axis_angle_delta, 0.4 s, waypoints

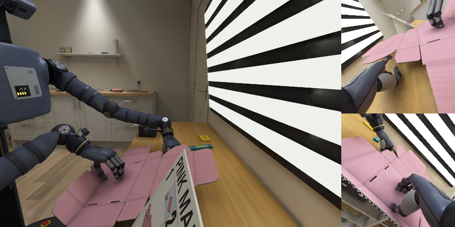R 445 -75 20, 26 -3 -96, 96 5 26, 39, tips 14 21 124, 21 73 125, 4 77 125, -12 77 122, -27 79 109. L 662 60 -12, 9 -33 -94, -25 91 -34, 0, tips 33 -77 95, 27 -143 97, 5 -40 64, -10 -38 59, -22 -38 57. Base. Camera 653 -605 376, 1 98 -22, 100 -1 2

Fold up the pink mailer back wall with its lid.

right position: 0.1 -0.1 -0.7; rotation: -0.63 0.72 -0.31 0.5; gripper: 4.3; thumb: 0.1 -0.3 0.1; index: 0.0 0.2 0.1; middle: 0.0 0.0 0.0; ring: 0.0 0.0 0.0; little: 0.0 0.0 0.0
left position: 0.1 -0.2 0.0; rotation: -0.95 0.01 0.30 0.3; thumb: 0.0 0.0 0.1; index: 0.0 -0.2 -0.2; middle: 0.0 0.0 0.1; ring: -0.1 0.1 0.0; little: 0.0 0.0 0.0
base: 0.0 0.0 0.0
